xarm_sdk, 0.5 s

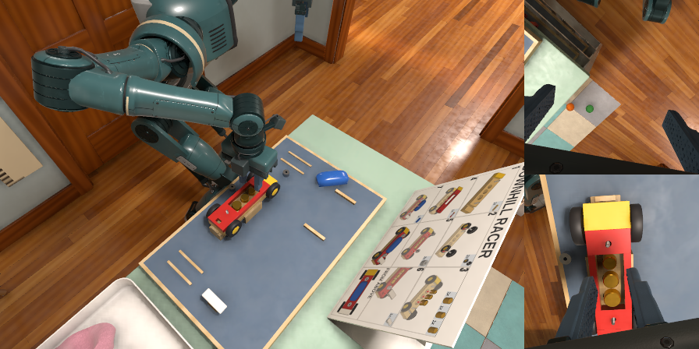R 304 -441 124, 0 0 -100, 94 -35 0, 31. L 352 -15 272, 0 0 -100, 0 100 0, 110. Base. Camera 420 -870 758, -12 58 -81, 98 20 0
right.set_servo_cartesian([303.8, -440.6, 123.7, 179.9, 0.0, 69.4])
right.set_gripper_position(240)
left.set_servo_cartesian([352.0, -14.9, 272.0, 180.0, 0.0, -180.0])
left.set_gripper_position(850)
base.move(0.0, 0.0, 0.0)

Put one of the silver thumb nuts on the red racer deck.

right.set_servo_cartesian([347.8, -372.9, 122.1, 179.7, 0.1, 102.0])
left.set_servo_cartesian([352.2, -15.0, 271.9, 180.0, 0.0, -180.0])
base.move(-0.1, 0.0, 0.0)
